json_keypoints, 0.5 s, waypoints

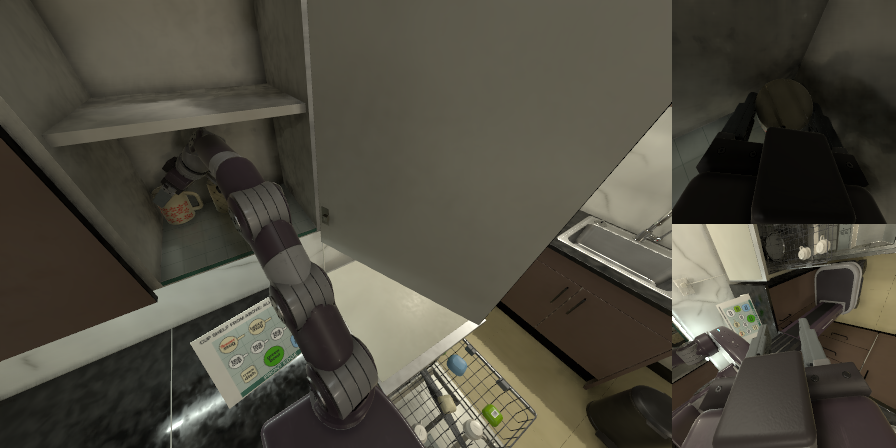R 288 -401 1267, 1 70 -71, -1 -71 -70, 42. L -155 784 1532, -62 45 -65, 59 81 0, 72. Base. Head 60 40. Camera -18 76 1878, 38 66 -64, 87 -50 0
{"right": {"points": [286.5, -485.5, 1352.4, 288.4, -379.4, 1288.5, 288.0, -423.5, 1245.2]}, "left": {"points": [-81.2, 730.1, 1609.9, -128.0, 821.4, 1532.4, -182.5, 746.8, 1532.5]}, "base": [0.0, 0.0, 0.000], "head": [1.047, 0.699]}

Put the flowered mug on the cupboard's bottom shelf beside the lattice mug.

{"right": {"points": [286.7, -485.9, 1352.3, 288.5, -379.7, 1288.5, 288.0, -423.8, 1245.1]}, "left": {"points": [-80.4, 730.4, 1606.0, -131.3, 816.6, 1528.0, -179.3, 749.8, 1528.8]}, "base": [0.1, 0.0, 0.000], "head": [1.046, 0.698]}
